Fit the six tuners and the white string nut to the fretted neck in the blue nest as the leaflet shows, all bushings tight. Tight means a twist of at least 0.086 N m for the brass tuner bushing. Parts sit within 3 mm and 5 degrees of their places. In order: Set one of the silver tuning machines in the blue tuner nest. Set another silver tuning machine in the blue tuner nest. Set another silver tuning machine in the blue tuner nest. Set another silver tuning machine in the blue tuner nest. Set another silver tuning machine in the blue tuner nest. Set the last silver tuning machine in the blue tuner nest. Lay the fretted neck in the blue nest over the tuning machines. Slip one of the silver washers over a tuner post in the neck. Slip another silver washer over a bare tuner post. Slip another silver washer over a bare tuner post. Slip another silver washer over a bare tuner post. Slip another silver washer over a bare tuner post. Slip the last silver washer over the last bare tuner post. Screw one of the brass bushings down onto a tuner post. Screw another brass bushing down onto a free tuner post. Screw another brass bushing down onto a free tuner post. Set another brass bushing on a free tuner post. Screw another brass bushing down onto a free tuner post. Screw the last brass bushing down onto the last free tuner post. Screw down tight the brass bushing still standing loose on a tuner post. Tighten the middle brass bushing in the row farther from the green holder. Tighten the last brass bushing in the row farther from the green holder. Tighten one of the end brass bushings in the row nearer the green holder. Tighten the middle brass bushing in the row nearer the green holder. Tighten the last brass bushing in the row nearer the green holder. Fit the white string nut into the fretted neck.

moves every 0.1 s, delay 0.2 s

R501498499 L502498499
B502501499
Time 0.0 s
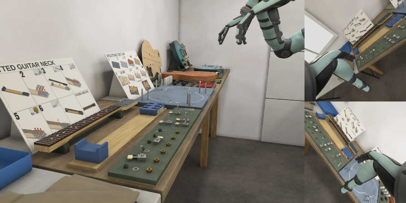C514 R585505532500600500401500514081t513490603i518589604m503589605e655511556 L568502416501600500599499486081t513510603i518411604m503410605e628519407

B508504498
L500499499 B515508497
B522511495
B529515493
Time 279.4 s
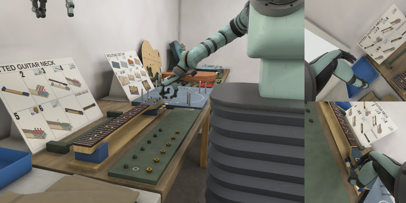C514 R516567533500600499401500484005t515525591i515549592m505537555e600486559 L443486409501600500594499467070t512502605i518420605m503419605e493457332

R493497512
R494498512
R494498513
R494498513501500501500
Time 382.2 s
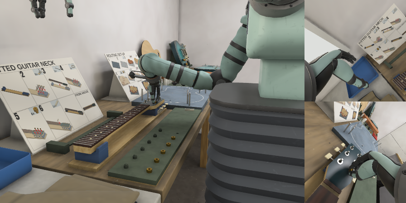C514 R502569531499600500535501594003t513532604i521546605m505548604e566540498 L443487408501600500594499467070t512502605i518420605m503419605e493457332

hold
hold
Rt501506498i499496499m501497499
Rt501505499m500497499
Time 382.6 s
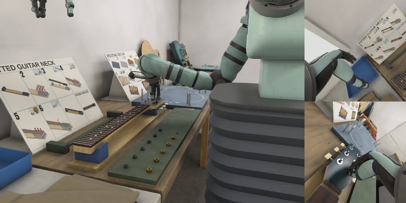C514 R502569531500600500535500594003t513531604i520546605m504547604e566540498 L443486408501600500594499467070t512502605i518420605m503419605e493457332

Rt500502499i500498499m500499499
Rt500499500i500500499m499500500
Rt500499500i500501500m500501500
Rt500498500i500502500m500502500
Rt500498500i500503500m500503500
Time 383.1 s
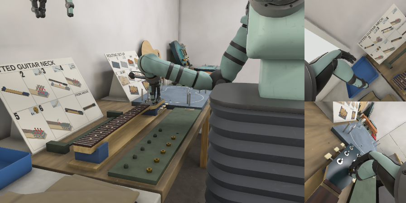C514 R502569531500600500535500594005t513530605i521548605m504548604e566540498 L443487408501600500594499467070t512502605i518420605m503419605e493457332

Rt500495500i500505500m500505500
Rt500494500i500508500m500509501
Ri500509500m501507501
Ri499505500m501503501
Rt500498500i499501500
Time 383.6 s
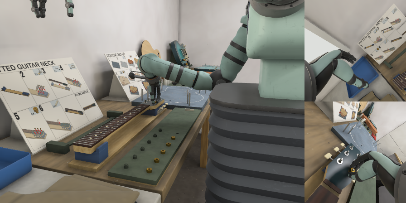C514 R502569530500600500535500594017t513525605i521554605m504555605e566540498 L443487408501600500594499467070t512502605i518420605m503419605e493457332

R501498500500490500500
R500498500500477501500
R501498502500463501500e531495552
R501499502500452500500e538483570
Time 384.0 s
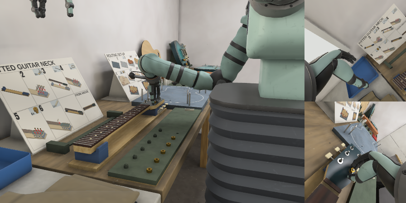C514 R502569530500600501525499597021t513523604i520557605m505556606e571541503 L443487408501600500594499467070t512502605i518420605m503419605e493457332

R502500501499447500500e537470573
R503499500499446500500e534461568
R503498500499446500500e529456558
R502499500498446500500e524454547
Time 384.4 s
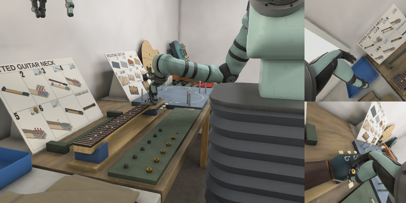C514 R501569531499600501454499589021t513522604i520556605m505556606e586529533 L443486408501600500594499467070t512502605i518420605m503419605e493457332

R501498500498446500500t499500500
R501498499499446500500
R501499500499448500500m500501500
R501499501498452500500
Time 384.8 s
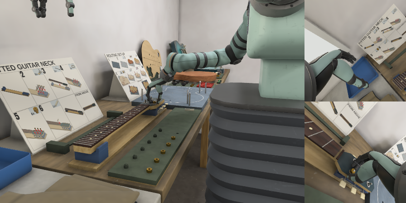C514 R502569530500600501403500526021t513523604i520556605m505556605e593510551 L443486408501600500594499467070t512502605i518420605m503419605e493457332

R501499502498455500500
R500499503499456500500i501500501
R500498502500455501500
R500498500499451501500
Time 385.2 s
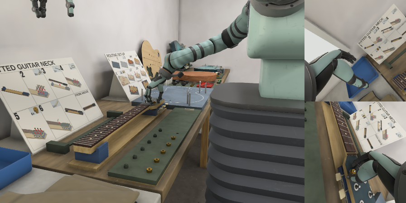C514 R502569530501600500411501455021t512523604i520556605m505556605e587497556 L443486409501600500594499467070t512502605i518420605m503419605e493457332

R500499499499448500500
R500499499499446500500
R500498498500446500500
R500498498501446500500
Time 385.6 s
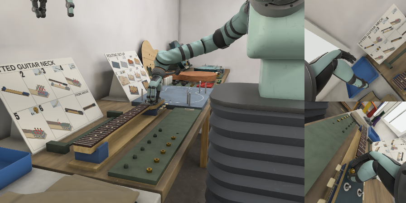C514 R502569530500600500466499406021t512523604i520556606m505556605e574501551 L443486409501600500594499467070t512502605i518420605m503419605e493457332

R500498499501447499500
R501498499501456499500i500500499e461495480
R501498499501467500500
R501498499501481500500
